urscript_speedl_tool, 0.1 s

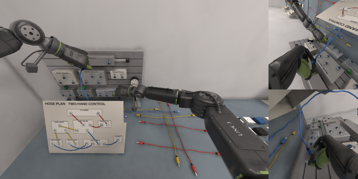R -109 445 510, -22 73 65, -96 -26 -4, 13, tips 17 27 106, 17 67 108, 7 43 74, -10 41 66, -21 39 59. L -266 201 454, -18 68 71, -97 -26 1, 4, tips 17 -32 107, 19 -56 108, 7 -45 63, -10 -43 56, -22 -42 51. Base. Head 0 37. Camera 1444, 0 61 79, 100 0 0

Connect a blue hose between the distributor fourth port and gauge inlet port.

speedl(in_tool([-0.036, -0.066, -0.112, 0.00, 0.00, 0.00]), a=5) # right
rq_move(220) # right
set_thumb([0.000, 0.000, 0.000]) # right
set_index([0.000, 0.000, 0.000]) # right
set_middle([0.000, 0.000, 0.000]) # right
set_ring([0.000, 0.000, 0.000]) # right
set_little([0.000, 0.000, 0.000]) # right
speedl(in_tool([0.000, 0.000, 0.000, 0.00, 0.00, 0.00]), a=5) # left
rq_move(254) # left
set_thumb([0.000, 0.000, 0.000]) # left
set_index([0.000, 0.000, 0.000]) # left
set_middle([0.000, 0.000, 0.000]) # left
set_ring([0.000, 0.000, 0.000]) # left
set_little([0.000, 0.000, 0.000]) # left
set_base([0.000, 0.000, 0.00])
set_head([0.00, 0.00])
